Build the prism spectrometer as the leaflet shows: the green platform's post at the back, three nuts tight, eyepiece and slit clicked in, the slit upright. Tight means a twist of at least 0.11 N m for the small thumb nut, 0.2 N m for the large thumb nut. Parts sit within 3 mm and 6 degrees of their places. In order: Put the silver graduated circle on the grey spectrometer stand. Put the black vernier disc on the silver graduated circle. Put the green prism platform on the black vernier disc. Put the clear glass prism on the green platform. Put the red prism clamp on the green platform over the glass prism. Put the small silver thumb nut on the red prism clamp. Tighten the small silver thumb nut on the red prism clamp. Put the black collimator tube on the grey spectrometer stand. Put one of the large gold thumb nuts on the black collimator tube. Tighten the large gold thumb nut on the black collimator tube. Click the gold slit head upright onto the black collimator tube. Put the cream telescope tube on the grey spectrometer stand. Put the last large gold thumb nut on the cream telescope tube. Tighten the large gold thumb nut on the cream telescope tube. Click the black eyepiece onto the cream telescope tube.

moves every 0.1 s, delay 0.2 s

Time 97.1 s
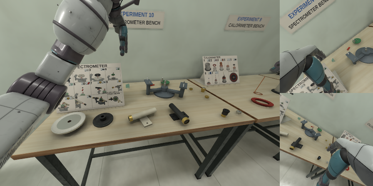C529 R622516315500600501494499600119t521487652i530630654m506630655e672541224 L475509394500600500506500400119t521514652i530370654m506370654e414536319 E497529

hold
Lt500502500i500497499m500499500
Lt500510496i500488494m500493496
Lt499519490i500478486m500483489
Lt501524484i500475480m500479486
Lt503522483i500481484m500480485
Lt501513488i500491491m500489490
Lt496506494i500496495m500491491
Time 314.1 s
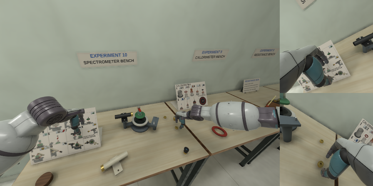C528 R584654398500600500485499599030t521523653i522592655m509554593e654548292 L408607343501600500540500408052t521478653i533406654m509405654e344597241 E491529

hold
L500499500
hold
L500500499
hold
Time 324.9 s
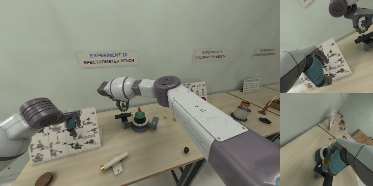C529 R461627410501600498597500526009t522539653i523581655m509555578e528548344 L406607341500600500540500408052t521478653i533406654m509405654e344596239 E491529

hold
hold
hold
hold
hold
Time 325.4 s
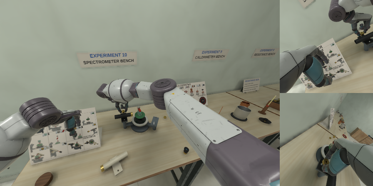C529 R461629411501600499597500525009t522539653i523581655m509555578e527549344 L406607341500600500540500408052t521478653i533406654m509405654e343596239 E491529

R500500501
hold
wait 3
R499499501
R499499502
R500501501
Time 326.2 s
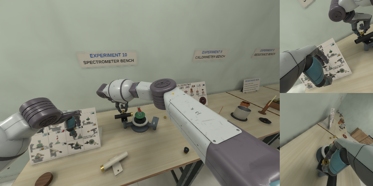C529 R461629411501600499597500525009t522539653i523581655m509555578e526549344 L406607341500600500540500408052t521478653i533406654m509405654e343596239 E491529

R500504500t503511497i502488497
R500505500
R500505500
R500505500
R500506500
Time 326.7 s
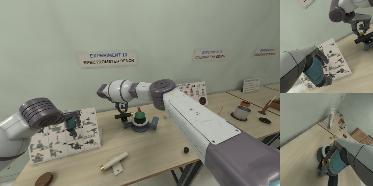C529 R460630411501600499597500525009t523539653i523582655m509555578e526551344 L406607341500600500540500408052t521478653i533406654m509405654e343596239 E491529

R500506500
R500505500t500511497
R499504500
R500499500
R500499500
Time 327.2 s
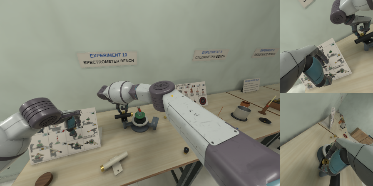C529 R461633411501600499597500525009t523539653i523582655m509555578e526552343 L406607341500600500540500408052t521478653i533406654m509405654e343596239 E491529

hold
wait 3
R499500500t501505499i501495499m500500501
Rt500497500i500503500m500500502
Rt499495500i501504500m500500503
Rt494497500i506503500m500500504
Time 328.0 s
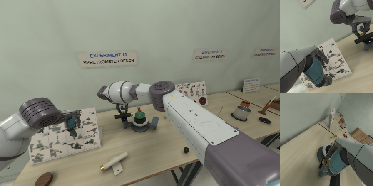C529 R461633411501600499597500525009t523539653i523582655m509555579e526552343 L406607341500600500540500408052t521478653i533406654m509405654e343596239 E491529

Rt487501500i512498500
Rt483507500i516494500m500500503
Rt486509500i513492500
Rt494509500i505492500m500500502
Rt502509500i498491499
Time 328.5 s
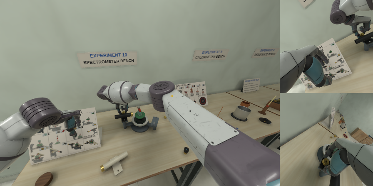C529 R460633411501600499597500525009t507539654i538582656m509555584e526552343 L406607341500600500540500408052t521478653i533406654m509405654e343596239 E491529

Rt508510499i495490498
Rt508506499i495493498
Rt508505499m500499501
Rt508503499i495495498
Rt509503499i494495498
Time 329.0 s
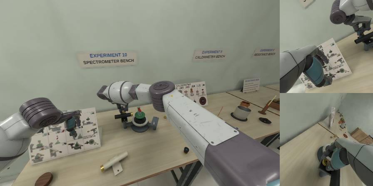C529 R460633411501600499597500525000t506547653i538575656m509555585e526552343 L406607341500600500540500408052t521478653i533406654m509405654e343596239 E491529

Rt510503499i493496498
Rt511504499i493495498
Rt512505498i493494498m500500501
Rt511506498i493493498
Rt510507498i495492498
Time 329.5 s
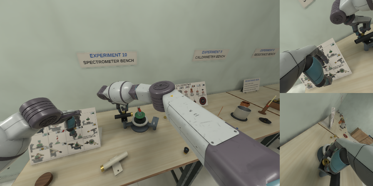C529 R461633411501600499597500525006t514542654i531581656m509555586e526552343 L406607341500600500540500408052t521478653i533406654m509405654e343596239 E491529

Rt504499499i496500499
Rt502497499i498503499
Rt501495499i500504499
Rt497497500i503502500
Rt490500500i510499500
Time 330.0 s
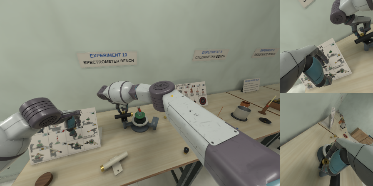C529 R460633411501600499597500525012t522538653i523584655m509555587e526552343 L406607341500600500540500408052t521478653i533406654m509405654e343596239 E491529

Rt484505500i515495500
Rt484509500i515492500
Rt491509500i509492500
Rt499509500i501491499
Rt506510500i496490499
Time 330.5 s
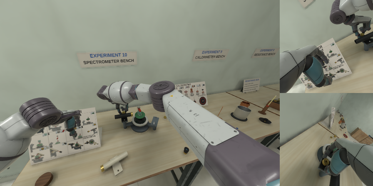C529 R460633411501600499597500525006t505541653i540580655m509555587e526552343 L406607341500600500540500408052t521478653i533406654m509405654e343596239 E491529

Rt508509499i495491498
Rt508505500i496494499
Rt508503499i495495498
Rt509503499i494496498
Rt510503499i493496498
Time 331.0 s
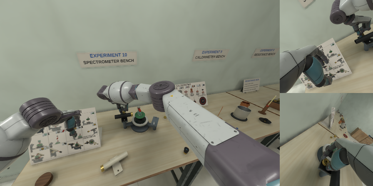C529 R460632411501600499597500525000t507547653i539575656m509555587e526552343 L406607341500600500540500408052t521478653i533406654m509405654e343596239 E491529

Rt511504499i493495498
Rt511505498i492495498
Rt511506498i493494498
Rt510507498i494492498
Rt508508498
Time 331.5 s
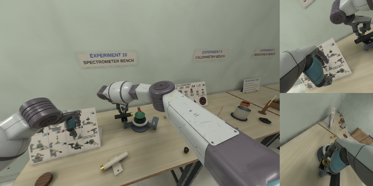C529 R461633411501600499597500525007t515541654i529581656m509555587e526552343 L406607341500600500540500408052t521478653i533406654m509405654e343596239 E491529

Rt504498499i498501499
Rt502495499i499504499
Rt499495499i501503499
Rt493498500i507501500
Rt486503500i513497500
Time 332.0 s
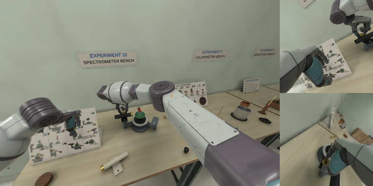C529 R460633411501600499597500525013t522537653i523585655m509555587e526552343 L406607341500600500540500408052t521478653i533406654m509405654e343596239 E491529

Rt483508500i516493500
Rt487510500i511491500
Rt496509500i504492500
Rt504510500i497491499
Rt508509499i495491498
